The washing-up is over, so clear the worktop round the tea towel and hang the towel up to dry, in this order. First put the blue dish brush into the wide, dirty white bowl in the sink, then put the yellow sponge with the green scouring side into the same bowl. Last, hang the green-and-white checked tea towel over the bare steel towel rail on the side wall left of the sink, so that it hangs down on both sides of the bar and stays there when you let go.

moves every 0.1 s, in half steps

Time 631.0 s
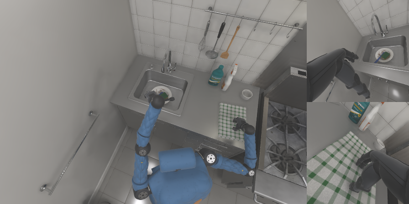C562 R662824364500600498525502597059t517509624i527584624m506585624r484585621e659817275 L493728373500600500538500408096t517513622i529394623m506393625r482393621e476732300

hold
R500500498
R500502496
R500502496i500501500
Ri500501501
Ri500501501
Ri500502501
hold
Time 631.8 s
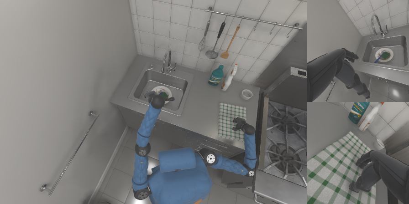C562 R662825364500600499525501597059t517509624i527584625m506585624r484585621e659817275 L493728373500600500538500408096t517513622i529394623m506393625r482393621e476732300

Rt500503500i500499500m500497501r500497500
R498500498t500505500i500497499m500495500r500495500
hold
Rt500505500i500496500m500495500r500495500
R500498496t500504500i500495500m500495500r500495500
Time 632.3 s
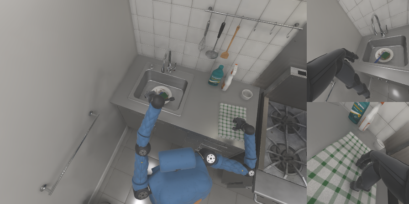C562 R662825364500600499525501597052t517513624i527581624m506582624r484580621e659817275 L493728373500600500538500408096t517513622i529394623m506393625r482393621e476732300

Rt500504500m500495500r500495500
Rt500504500i500495500m500495500r500495500
Rt500504500i500495500m500495500r500495500
Rt500504500m500495500r500495500
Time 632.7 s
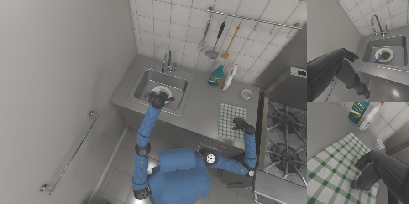C562 R662825364500600499525501597043t517517624i526576625m506576625r485574621e659817275 L493728373500600500538500408096t517513622i529394623m506393625r482393621e476732300

Rt500504500i500495500m500495500r500495500
Rt500504500i500495500m500495500r500496500
Rt500504500m500495500r500496500
Rt500504500i500495500m500495500r500496500
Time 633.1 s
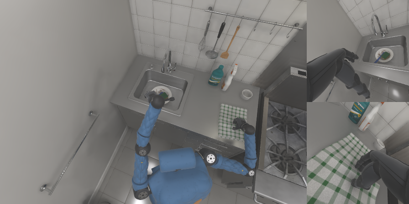C562 R662824364500600499525501597034t517521624i526572625m506570625r485569621e659817275 L493728373500600500538500408096t517513622i529394623m506393625r482393621e476732300

Rt500505500i500495500m500495500r500496500
Rt500505500i500495500m500495500r500496500
Rt500505500i499494500m500495500r500496500
Rt500505500i499494500m500495500r500496500
